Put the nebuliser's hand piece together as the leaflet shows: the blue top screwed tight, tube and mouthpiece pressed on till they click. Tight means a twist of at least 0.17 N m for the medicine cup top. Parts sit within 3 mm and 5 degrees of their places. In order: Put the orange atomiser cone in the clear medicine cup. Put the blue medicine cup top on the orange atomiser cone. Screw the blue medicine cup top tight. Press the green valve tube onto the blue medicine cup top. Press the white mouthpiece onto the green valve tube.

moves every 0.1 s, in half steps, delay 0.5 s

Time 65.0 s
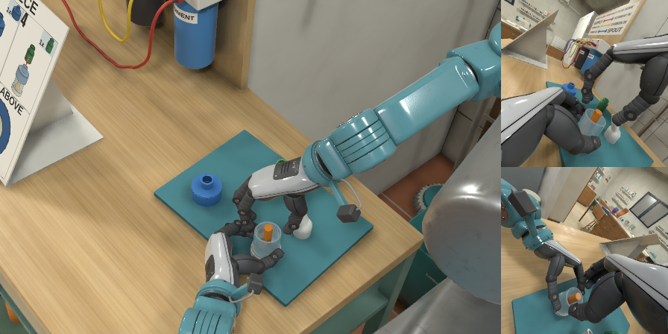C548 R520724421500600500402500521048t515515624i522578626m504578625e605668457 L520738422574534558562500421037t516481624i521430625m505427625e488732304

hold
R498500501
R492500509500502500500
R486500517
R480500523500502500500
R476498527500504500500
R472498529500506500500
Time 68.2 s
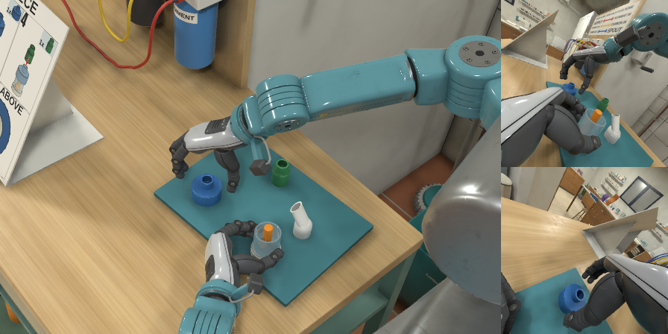C548 R496733450500600500406500534072t515503624i522590625m504590625e590673452 L520738422574534558562500421037t516481624i521430625m505428625e488732304

R501514502t500505500i500497500m500498500
R501514502t500499500i500501500
R502514499t500499500
R500514500
R499512498
hold
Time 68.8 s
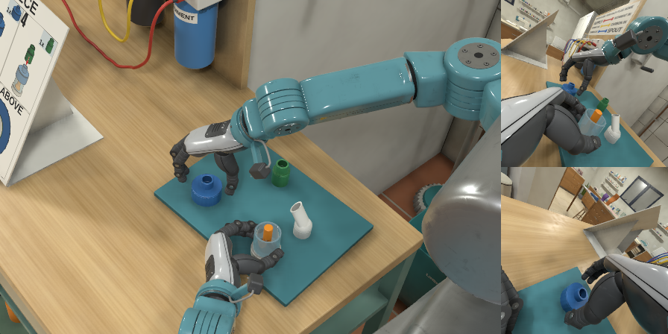C548 R496735449500600500406500534066t515507625i521586625m504589625e590674452 L520738422574534558562500421037t516481624i521430625m505428625e488732304

R499502498
hold
hold
hold
Rt500504500i500495500m500495500
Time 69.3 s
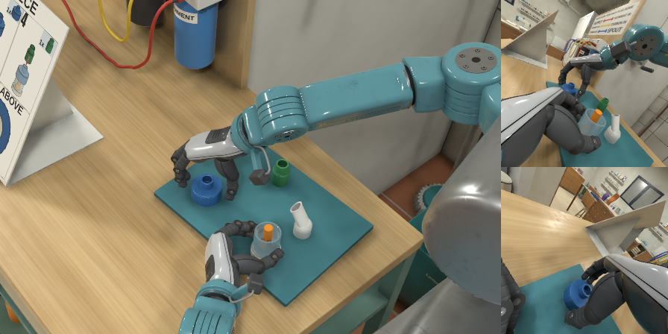C548 R496739449500600500406500534066t515506625i521587625m504588625e590676452 L520738422574534558562500421037t516481624i521430625m505428625e488732304

hold
Ri500495500m500495500
Rt500503500i500495500m500495500
Rt500504500i500495500m500495500
Ri500495500m500495500
Rt500504500i500495500m500495500
Rt500504500i500495500m500495500
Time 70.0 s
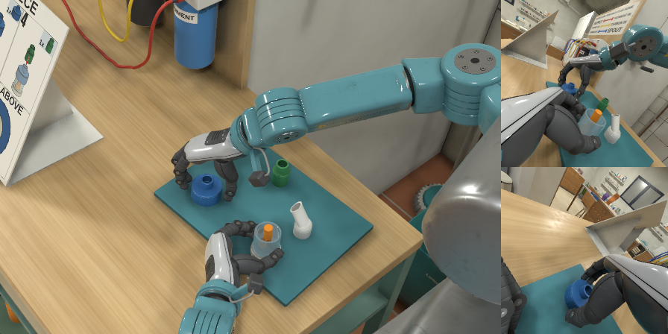C548 R496739449500600500406500534059t515509625i521583625m504583625e590676452 L520738422574534558562500421037t516481624i521430625m505428625e488732304

Rt500504500i500498500m500495500
Rt500500499m500499500
Rt500506499i500496499m500499499
Rt501511499i500493499m500497499
Rt501515499i500491499m500496499
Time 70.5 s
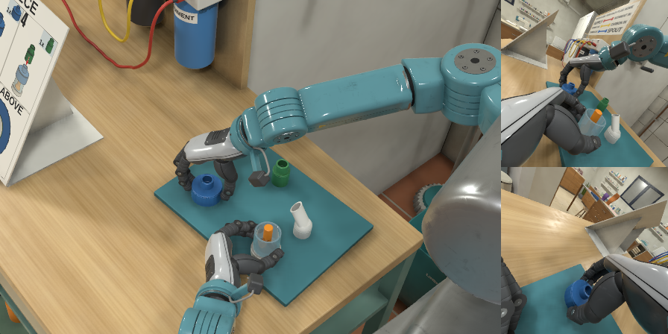C548 R496739449500600500406500534047t515514625i521576626m504576625e590676452 L520738422574534558562500421037t516481624i521430625m505428625e488732304

hold
Rt501514498i499490498m500494499
hold
hold
hold
